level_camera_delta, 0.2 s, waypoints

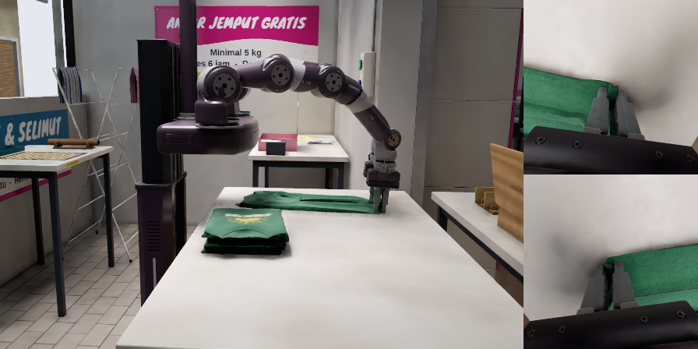R 376 385 1511, -6 100 1, -99 -6 8, 13. L 395 385 1660, -7 100 1, 99 7 -12, 13. Base. Camera 400, 0 18 98, 100 -1 0

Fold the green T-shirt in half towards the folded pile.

R496504499499500500498 L496503501500500501498 B500500500
